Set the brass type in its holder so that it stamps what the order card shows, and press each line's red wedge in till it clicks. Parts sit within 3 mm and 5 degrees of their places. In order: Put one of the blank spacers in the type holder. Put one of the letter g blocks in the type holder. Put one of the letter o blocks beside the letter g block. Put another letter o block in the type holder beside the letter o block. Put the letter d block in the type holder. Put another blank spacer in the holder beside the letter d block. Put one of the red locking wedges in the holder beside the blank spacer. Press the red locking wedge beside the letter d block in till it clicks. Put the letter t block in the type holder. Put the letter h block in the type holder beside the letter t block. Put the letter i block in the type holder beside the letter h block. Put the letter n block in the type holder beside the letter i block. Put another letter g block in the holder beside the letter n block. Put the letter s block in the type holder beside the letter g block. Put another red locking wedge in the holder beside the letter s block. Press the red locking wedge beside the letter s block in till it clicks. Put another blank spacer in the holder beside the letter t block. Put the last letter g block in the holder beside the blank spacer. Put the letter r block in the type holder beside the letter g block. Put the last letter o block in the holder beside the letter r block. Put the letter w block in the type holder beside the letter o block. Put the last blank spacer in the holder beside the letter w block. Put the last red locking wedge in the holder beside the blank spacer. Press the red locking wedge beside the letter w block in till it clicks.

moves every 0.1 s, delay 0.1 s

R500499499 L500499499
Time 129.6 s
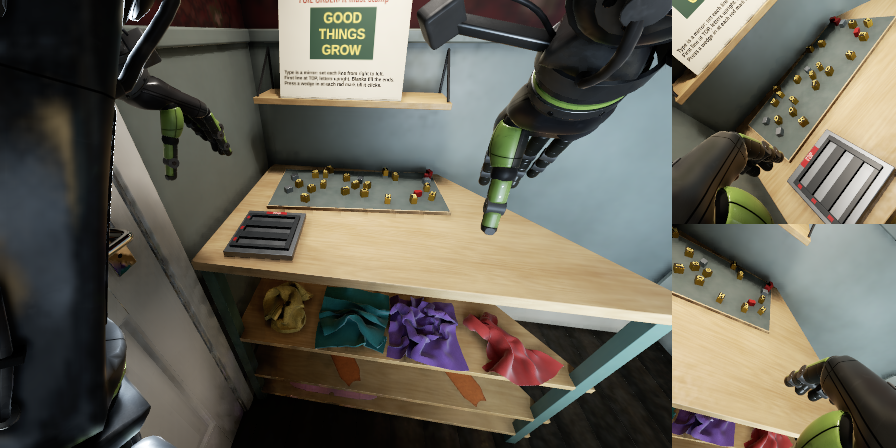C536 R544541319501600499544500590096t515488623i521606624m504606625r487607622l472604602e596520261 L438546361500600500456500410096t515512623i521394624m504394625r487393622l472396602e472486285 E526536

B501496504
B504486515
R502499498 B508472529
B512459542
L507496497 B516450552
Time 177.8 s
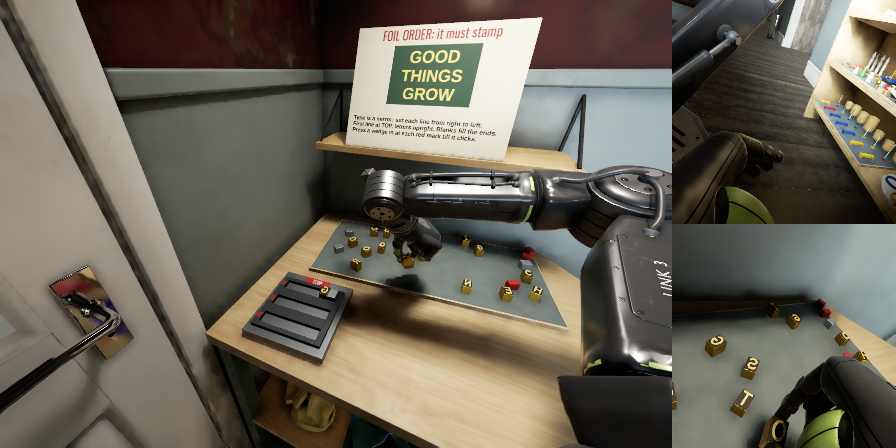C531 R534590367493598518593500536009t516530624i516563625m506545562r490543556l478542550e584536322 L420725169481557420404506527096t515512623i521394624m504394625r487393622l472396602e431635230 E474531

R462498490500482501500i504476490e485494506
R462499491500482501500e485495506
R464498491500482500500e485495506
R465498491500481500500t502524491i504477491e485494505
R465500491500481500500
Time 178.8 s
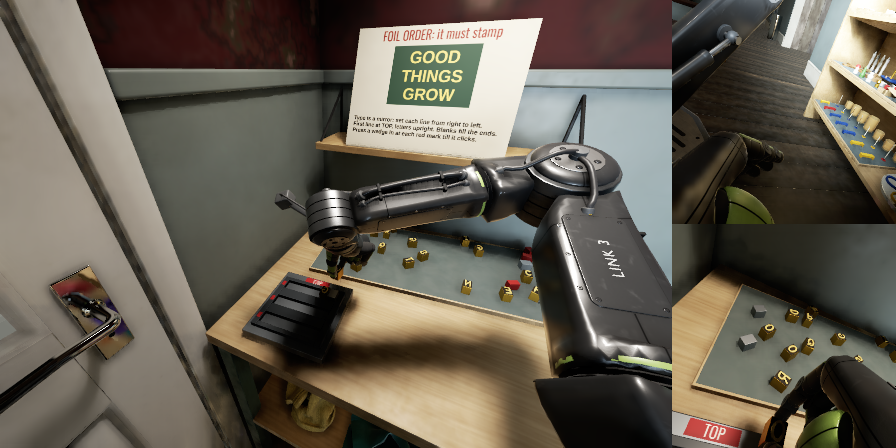C531 R495592357483598510550500587009t515530624i517563625m506545562r490543556l478542550e566532328 L421725168481557420404506527096t515512623i521394624m504394625r487393622l472396602e432635230 E474531

R474505494500487501500
R483506495500491500500
R491505497500495500500
hold
Rt504524491
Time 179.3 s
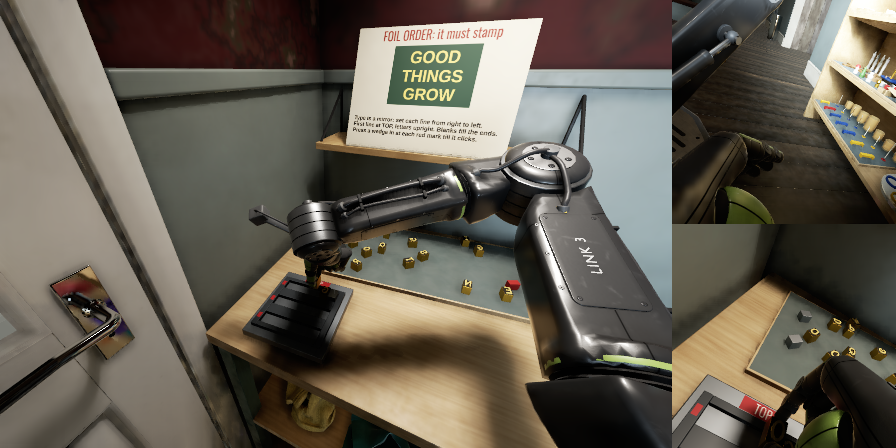C531 R486595355482598507536500593009t515530624i517563625m506545562r490543556l478542550e562532330 L421725169481557420404507527096t515512623i521394624m504394625r487393622l472396602e432635230 E474531

hold
hold
hold
hold
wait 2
R501504499500502500500
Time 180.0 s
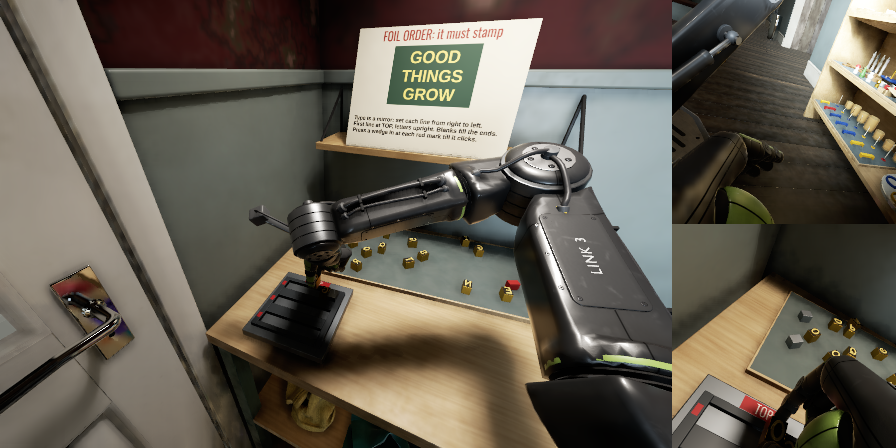C531 R486594355481598507537500593009t516530624i517563625m506545562r490543556l478542550e562532330 L421725169481557420404507527096t515512623i521394624m504394625r487393622l472396602e432635230 E474531

R501509498500504500500
R500511498
R500510498
R501508499
R502505499
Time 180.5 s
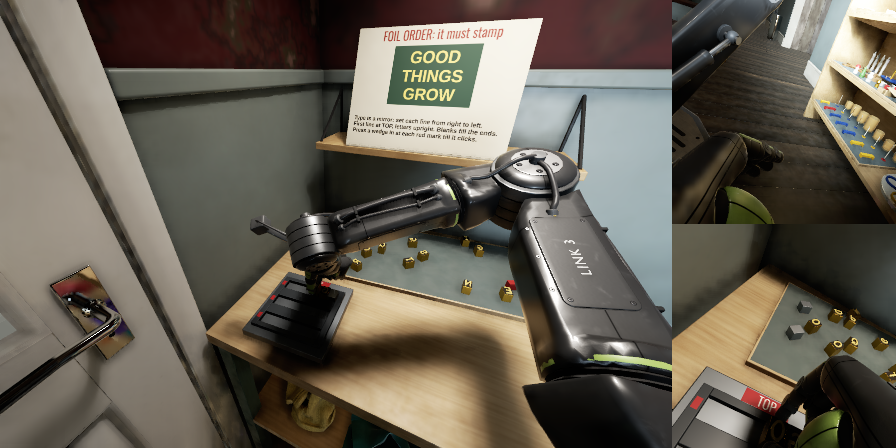C531 R487600354482598508540500592009t516530624i517563625m506545562r490543556l478542550e560535331 L421725168481557420404507527096t515512623i521394624m504394625r487393622l472396602e432635230 E474531

R503503498
R503503498
R501502499
R500501498
hold
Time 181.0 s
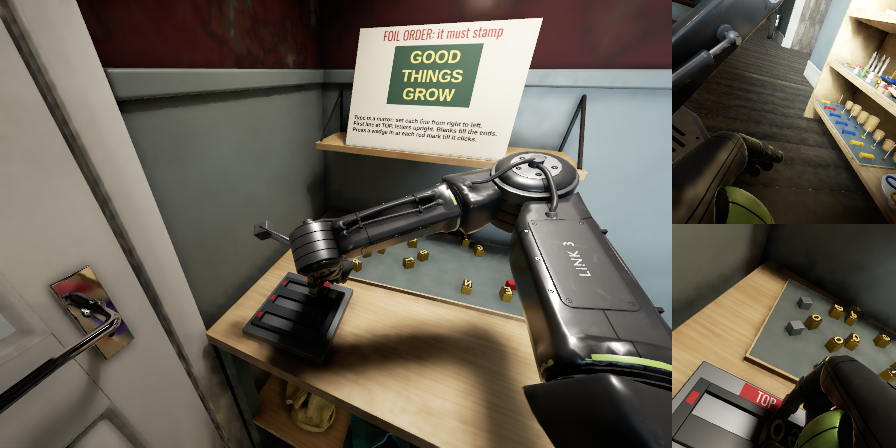C531 R488602354482598507540500592009t516530624i517563625m506545562r490543556l478542550e561536331 L421725168481557420404507527096t515512623i521394624m504394625r487393622l472396602e432635230 E474531

R500500499
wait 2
R500499499t502518494i502481493
R500498499t500506498i500493498
R500497499t500499500i500501500
R500495499t500497500i500503500
R500488500t500496500i500504500
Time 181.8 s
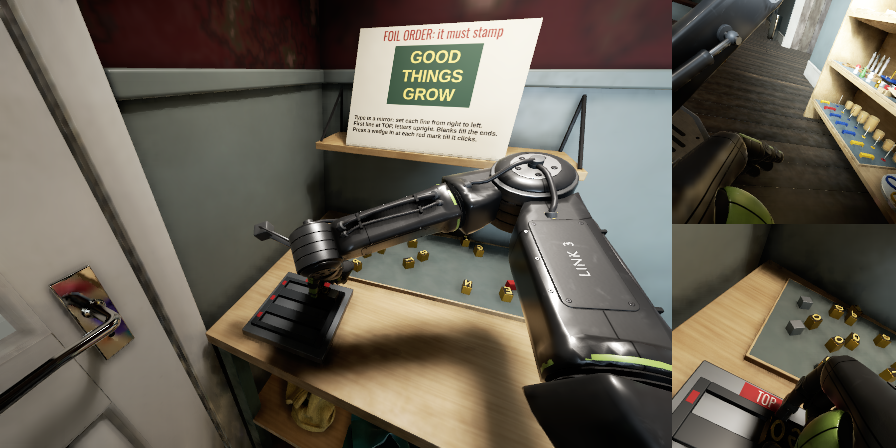C531 R488601354482598507540501592011t516529624i517565625m506545562r490543556l478542550e561536331 L421725168481556420404507527096t515512623i521394624m504394625r487393622l472396602e432635230 E474531

R501481503500502500500i500503500e502489496
R507481516499506498500t500497500m500499503r500499502l500499501
R513485532499511496500t499497500i499501500m500499506r500500504l501498505
R518490546498515495500i499501500r500499504l500499504
R522493554496518495500t499499501i499502500m500500506r500497504l501498504
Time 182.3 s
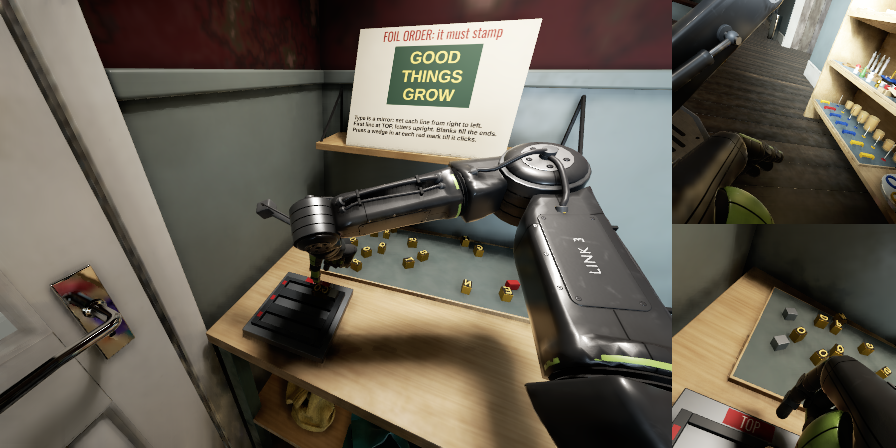C530 R492593364486599508550500587017t516524624i516569625m506544567r490543559l478540553e561533330 L421725169481557420404506527096t515512623i521394624m504394625r487393622l472396602e432635230 E474531

R524496557496519495500m500500506r500497504l500499504e485502504
R524499555496519495500m500500502r500499504l501499504
R521501549497517495500m500500502r500501503
R519503543497515496500m500500502r500500502
R515505536498512497500r500500502l500500501
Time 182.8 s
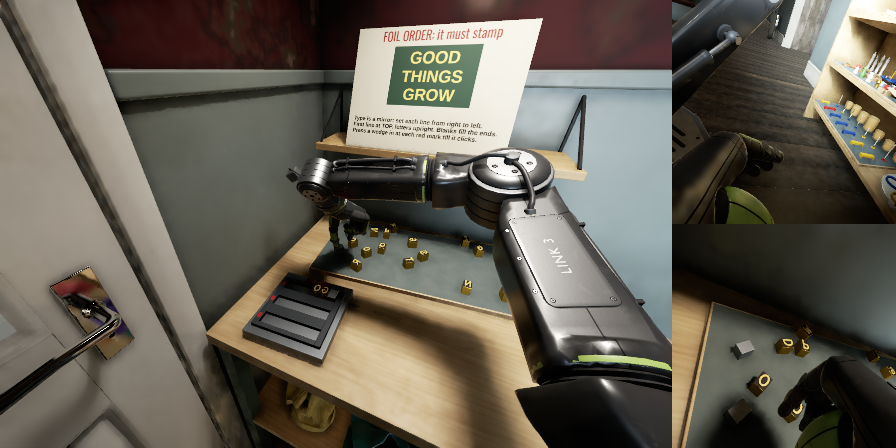C531 R504593392497600502576501565019t515524625i516571625m506544572r490541564l479539559e550537333 L421725168481556420404507527096t515512623i521394624m504394625r487393622l472396602e432635229 E474531

R512506528498510497500
R508507519499507498500
R505507511500504499500
R503504504
R501501500
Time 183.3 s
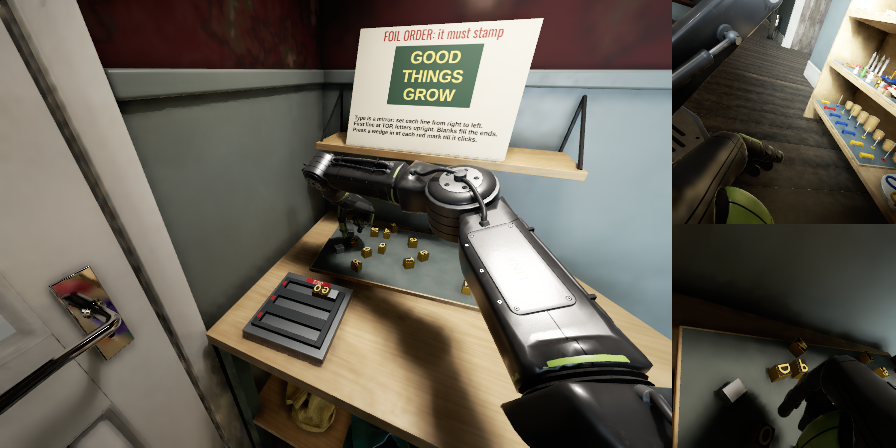C531 R510597404500600498584501554019t515524625i516571625m506544574r490540566l478539559e542542334 L421725168481556420404507527096t515512623i521394624m504394625r487393622l472396602e432635229 E474531

hold
hold
R500506500
R500513499500501500500
R500514499
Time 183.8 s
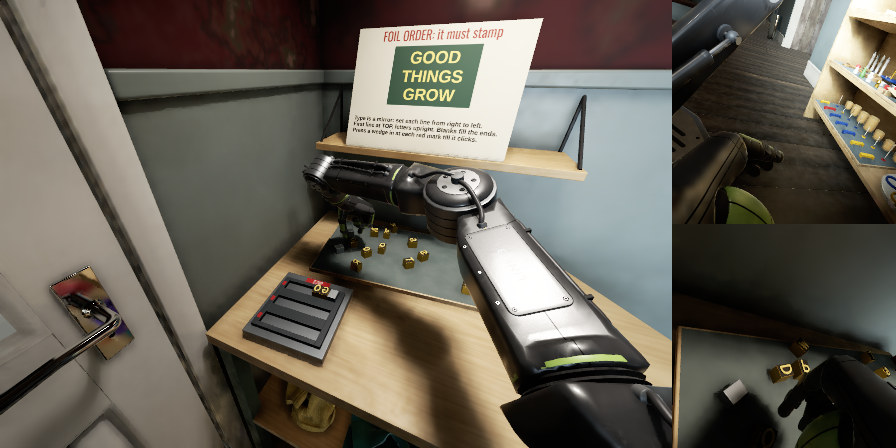C531 R510599404500600499584501554019t515524625i516571625m506544574r490540566l478539559e541544335 L421725168481557420404507527096t515512623i521394624m504394625r487393622l472396602e432635229 E474531

R500510499
R500504498
hold
hold
hold
